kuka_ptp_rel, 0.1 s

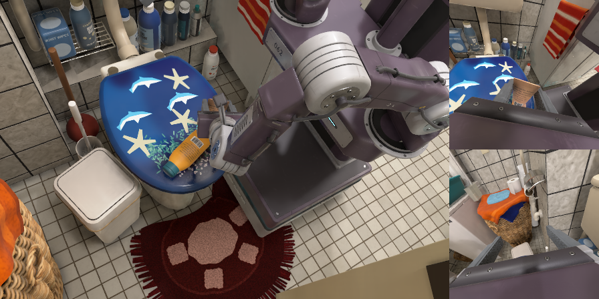R joints 38 -6 143 101 38 54, 443 -286 842, 86 9 -50, 7 -100 -6, 110. L joints -15 59 105 67 59 20, 318 -97 582, -37 -72 -59, -89 45 1, 49. Torso joints 380. Camera 654 297 1361, -33 -32 -89, -86 49 15

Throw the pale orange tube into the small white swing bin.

L: PTP_REL {A1 0.40, A2 -1.82, A3 0.46, A4 0.19, A5 0.21, A6 1.21}
L: GRIP(39.5)
